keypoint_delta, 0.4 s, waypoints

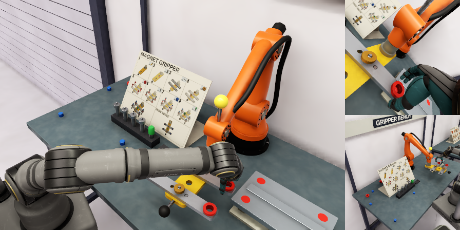R 167 617 508, 0 100 -1, 62 1 79, 54, tips 13 6 105, 18 73 105, 3 72 105. Base. Camera 782, 1 60 80, 100 -1 0

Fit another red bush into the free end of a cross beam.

R487458505502500505497500497t500501500i500500500m500500500 B500500500
